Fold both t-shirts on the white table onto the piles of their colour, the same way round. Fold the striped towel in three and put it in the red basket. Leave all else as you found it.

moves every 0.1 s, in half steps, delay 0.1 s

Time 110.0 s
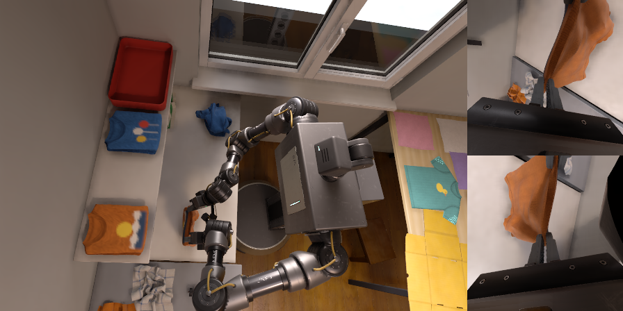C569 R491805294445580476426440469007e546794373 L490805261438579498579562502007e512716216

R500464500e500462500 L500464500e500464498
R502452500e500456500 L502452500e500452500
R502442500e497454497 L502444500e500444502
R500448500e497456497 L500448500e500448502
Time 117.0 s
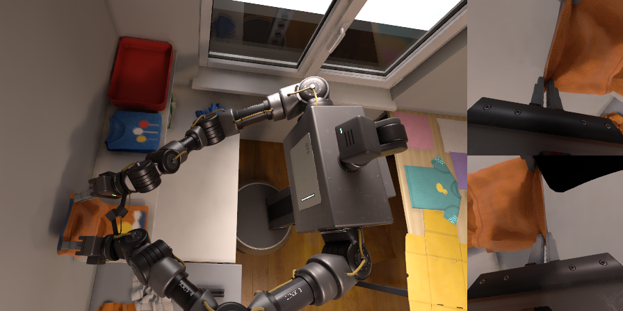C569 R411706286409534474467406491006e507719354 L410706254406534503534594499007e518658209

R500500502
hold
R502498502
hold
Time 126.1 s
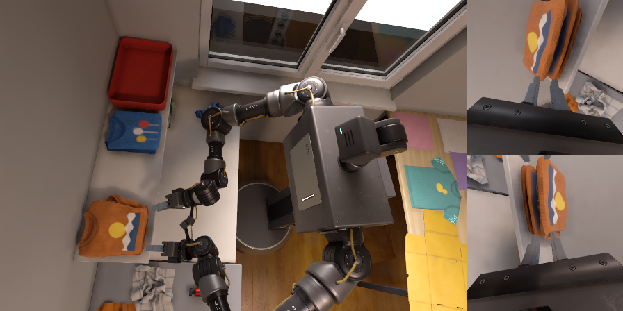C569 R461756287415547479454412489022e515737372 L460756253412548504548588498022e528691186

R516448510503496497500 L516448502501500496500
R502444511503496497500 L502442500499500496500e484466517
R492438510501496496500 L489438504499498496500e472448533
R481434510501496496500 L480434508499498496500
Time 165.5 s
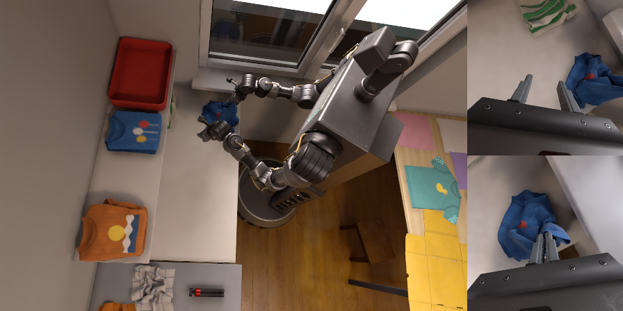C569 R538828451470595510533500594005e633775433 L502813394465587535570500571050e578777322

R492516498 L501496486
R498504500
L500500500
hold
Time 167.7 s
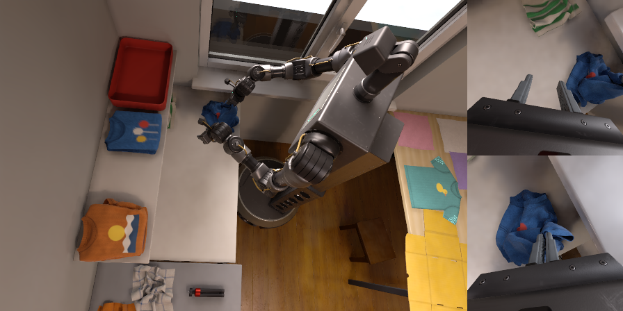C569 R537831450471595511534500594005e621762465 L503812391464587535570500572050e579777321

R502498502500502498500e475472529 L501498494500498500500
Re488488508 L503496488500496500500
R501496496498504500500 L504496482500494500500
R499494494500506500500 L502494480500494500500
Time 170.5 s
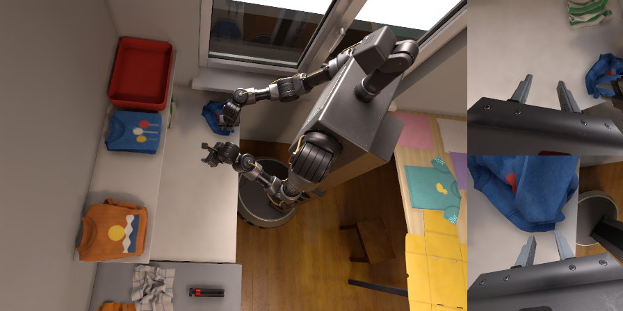C569 R536839412500600503600500506038e601761432 L507803358459588523550500587050e594777306

R497542497496510501500 L502496482500494500500
R500534500498510502500 L503496486500496500500
R500520500498508502500 L502496492500498500500
L500498498500498500500
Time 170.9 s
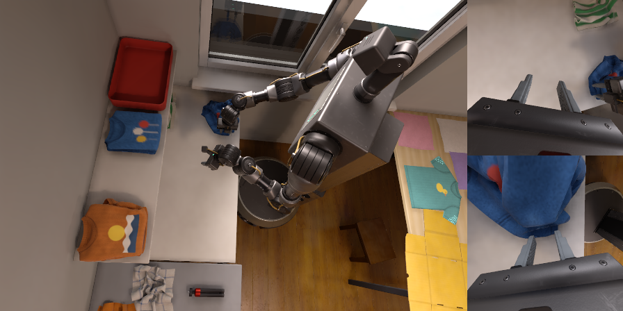C569 R535848411500600501600500498038e599760431 L507802354458588522546500589050e594776303

hold
R500500498
hold
L502500500
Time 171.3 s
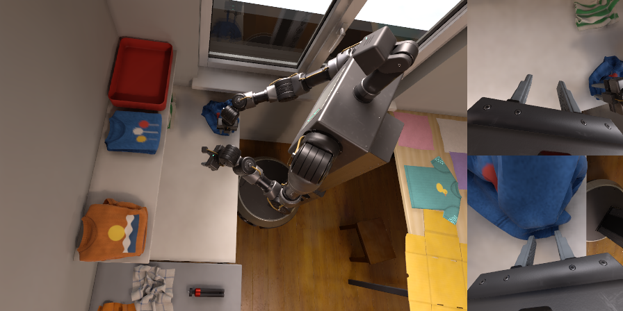C569 R535849411500600500600500496038e599760431 L507802354458588521546500589050e593776302

hold
R502500500
hold
hold
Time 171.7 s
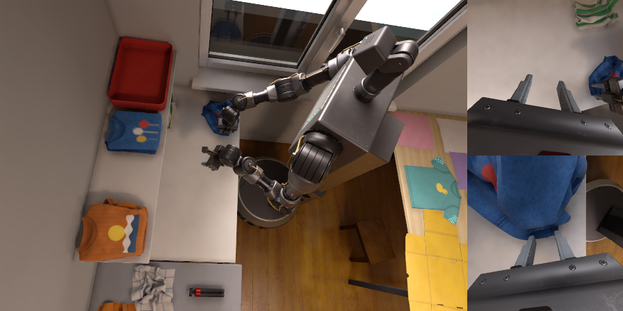C569 R535849411499600500600500496038e599760431 L508802354458588521546500589050e594776302

hold
Re487490505
Re477482511
Re473478512
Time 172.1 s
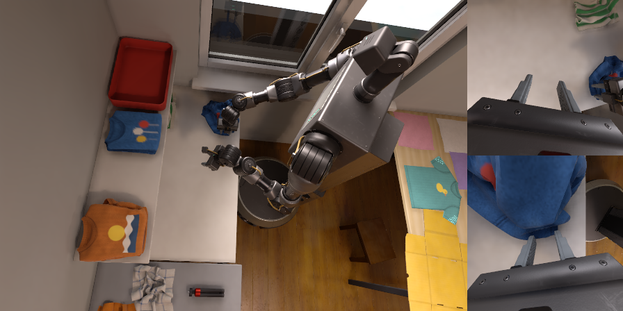C569 R536849410500600500600500496038e598760432 L508802354458588521546500589050e594776302

Re475480509
R498510502
R498520502
R500522502
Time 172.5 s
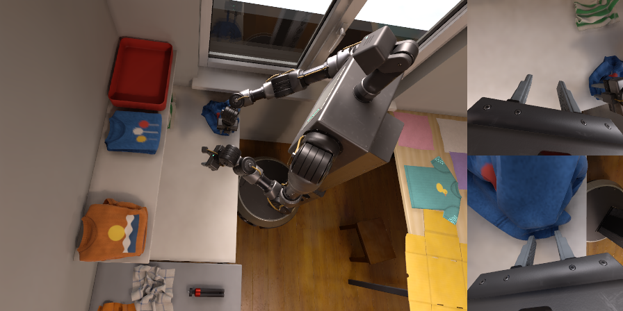C569 R535850411499600500600501496038e593755433 L507802354458588521546500589050e594776302

R498516500
R500514500
R500512500
hold
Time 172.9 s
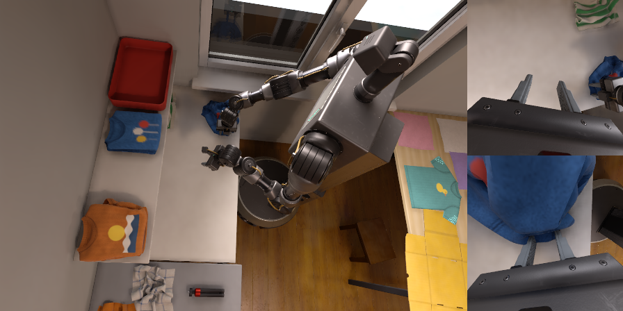C569 R535854411500600500600500496038e592754430 L508802354458588521546500589050e594776302

hold
hold
R500502500500500500487
hold
hold
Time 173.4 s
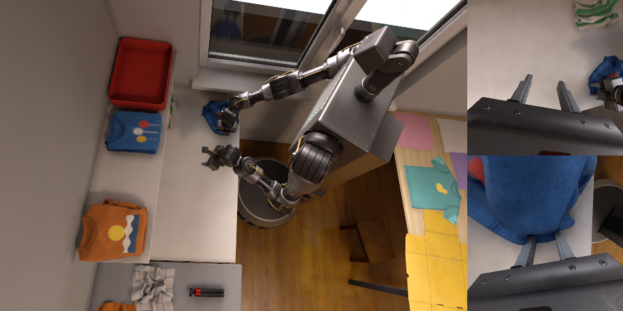C569 R535854411500600500600500496038e591754430 L508802354458588521546500589050e594776302

hold
hold
hold
R500504500500500500490
R500504500500500500490
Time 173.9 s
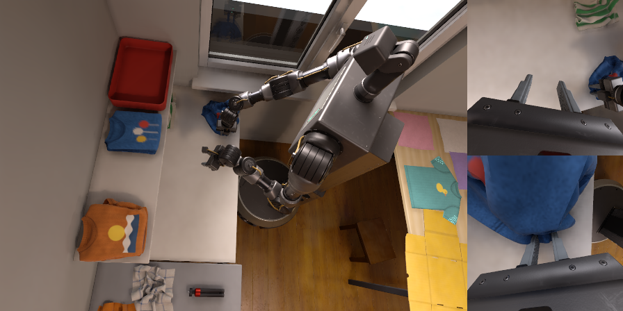C569 R535854411500600500600500496026e591754430 L508802354458588521546500589050e594776302

R502502500500500500497
hold
hold
R502504500500500500493
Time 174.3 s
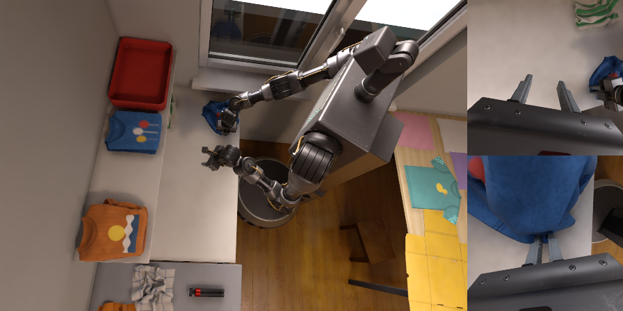C569 R535854411500600500600500497013e591754430 L508802354458588521546500589050e594776302

R502504500500500500493
hold
hold
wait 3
R501490504500496500500e511512513
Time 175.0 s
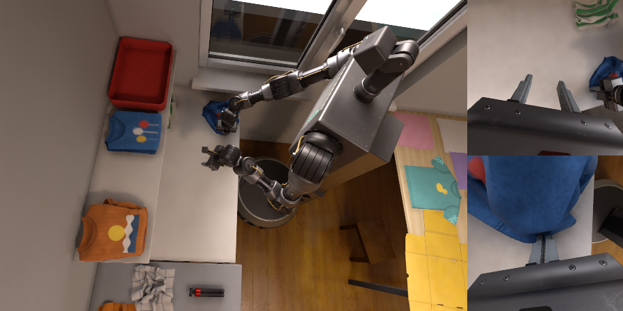C569 R535854411500600500600500497005e591754430 L508802354458588521546500589050e594776302

R500476508500492500500e521518523
R499466512500492500500e521514525
R501460515500492500500
R501458515500490500500
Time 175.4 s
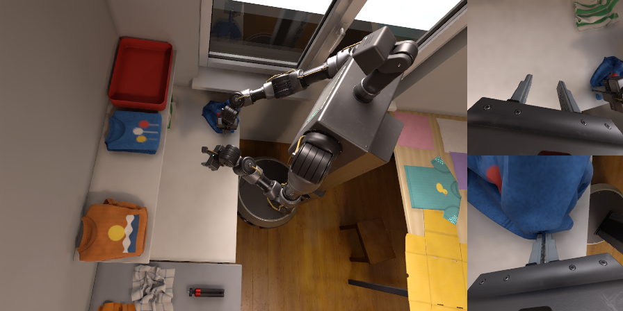C569 R535848413499600500600501502005e595757433 L507802354458588521546500589050e594776302

R500460516500490500500e515510514
R497460522500486500500e515510514
R500462529502482502500e510504519
R498460534501480504500
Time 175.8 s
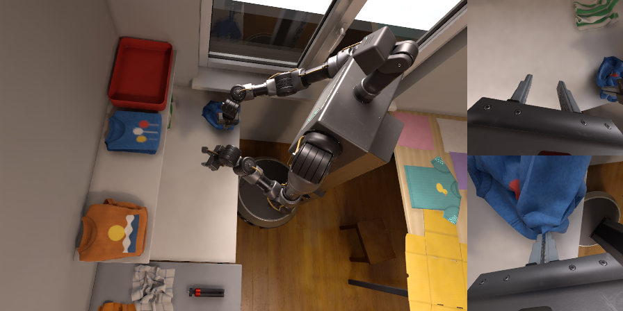C569 R535840417499600500599501511005e598759437 L508802354458588521546500589050e594776302

R498460536501478504500
R498464536502478502500
R498466536502480502500e504500517
R499470533501480504500e510506510
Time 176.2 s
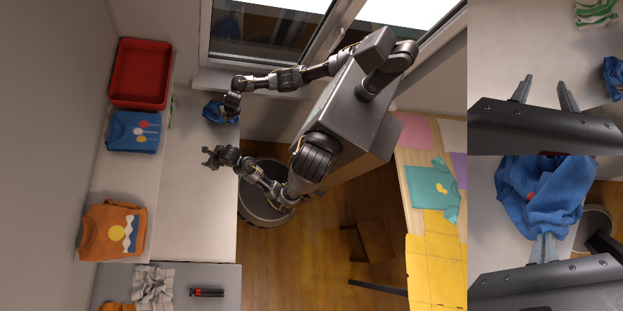C569 R534831425495600501596504527005e600758443 L508802354458588521546500589050e594776302

R499476524501480504500e511508505
R499486514e506504501
R501496506500496500500
R500500500
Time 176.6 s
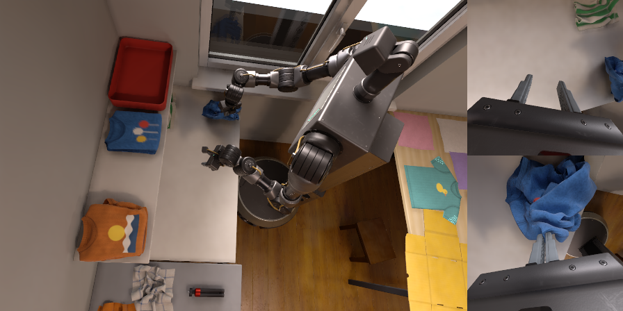C569 R534827429493600501593507537005e602760445 L508802354458588521546500589050e594776302

hold
hold
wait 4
R498498500
R492492500502498500500
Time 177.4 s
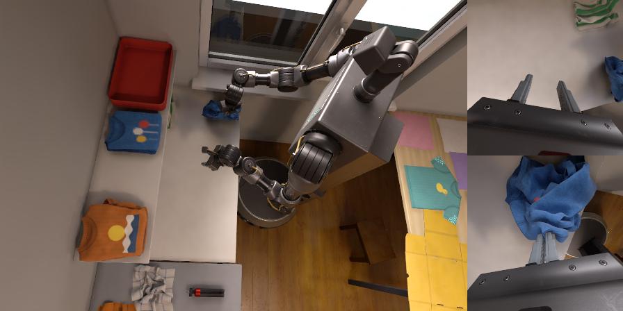C569 R534827429493600501593506537005e601759445 L508802354458588521546500589050e594776302

R479482501506494501500e488494491
R465470500509488504500e481490483
R453456498511484505500e476486480
R445444500513480507500e472484479
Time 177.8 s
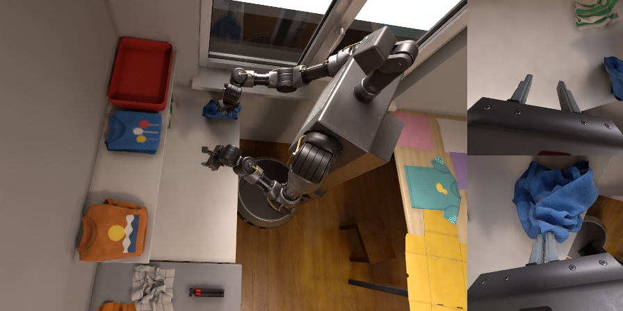C569 R530823429491600504591506542005e599758443 L508802354458588521546500589050e594776302

R438432502516476510500e472484479
R433420505520472513500e474484480
R433408507522472513500e479484485
R432396509523470517500e486488491
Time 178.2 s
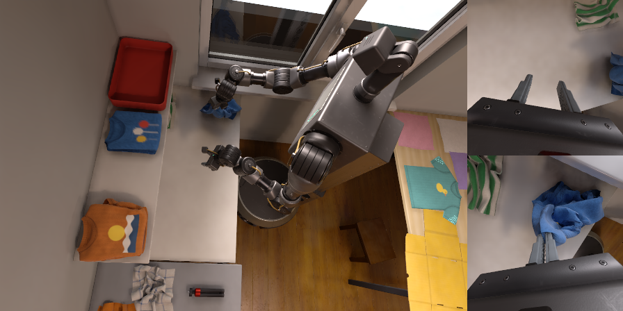C569 R517809430483598513581506558005e593754438 L507802354458588521546500589050e593776302

R435384514524468522500e491490502
R443374518525466524500e495494513
R450360522526464528500e501496525
R459350526527464535500e506498536
